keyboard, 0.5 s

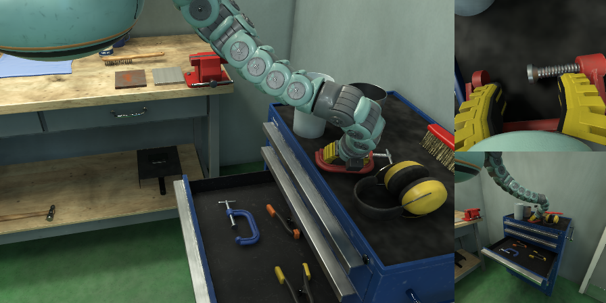R 305 575 807, 3 80 60, 100 2 -7, 55. Camera 894, 1 57 82, 100 -1 0

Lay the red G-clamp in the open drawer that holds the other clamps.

> a1 r27 s6 z13
